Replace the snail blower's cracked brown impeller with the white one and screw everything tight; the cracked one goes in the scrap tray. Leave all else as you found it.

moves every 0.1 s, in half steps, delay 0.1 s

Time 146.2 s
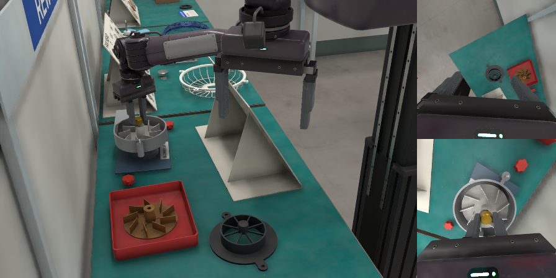C530 R442659548499600500412499452026e521589524 L517584402500600500406500534110e568499352

R506508500498606499500
R508508498498608499500
R508508498499606498500
R507508496499606498500
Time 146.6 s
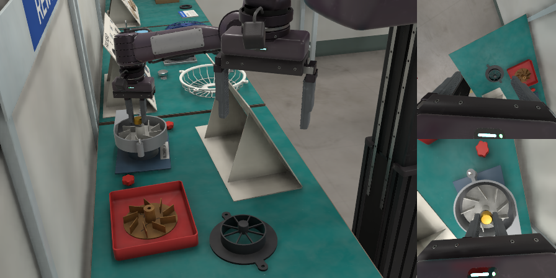C530 R442659548499600500405499530026e514584517 L517584402500600500406500534110e568499352

R505508496498606499500
R506508498498606499500
R503504497498606501500
R505500494500606500500
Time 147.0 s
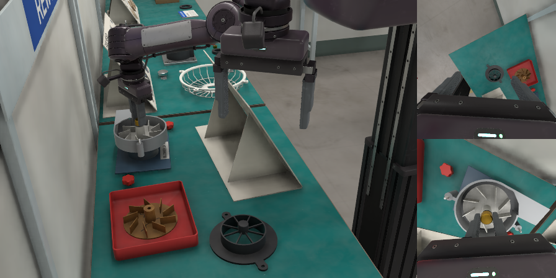C530 R443661548500600500455500589026e508579511 L517584402500600500406500535110e568499352

R505500494500600500515
R505500494500562500512
R505500494498522501500
hold
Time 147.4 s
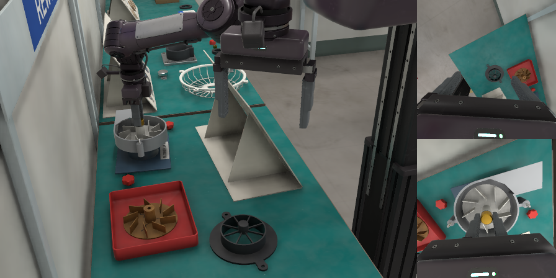C530 R443661549500600500510500599026e505575509 L517584402500600500406500534110e569499352

hold
hold
R502498501500494500500
R502498501500456500500
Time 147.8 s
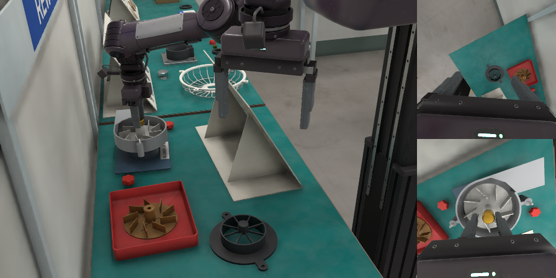C530 R443661547500600500510500599038e506576509 L517584402500600500406500534110e569499352

R502498501500418500500
R502498501500400500500e519522521
R501498502500398500500
R502500501500398500500
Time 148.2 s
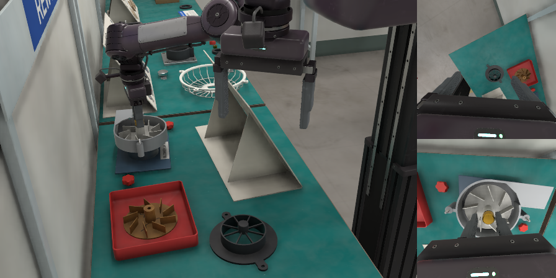C530 R443661547500600500460500592038e509579511 L517584402500600500406500534110e569499352

R502500501498398501500
R502498501498396501500
R503498503500398500500
R502500501500398500500e528524531
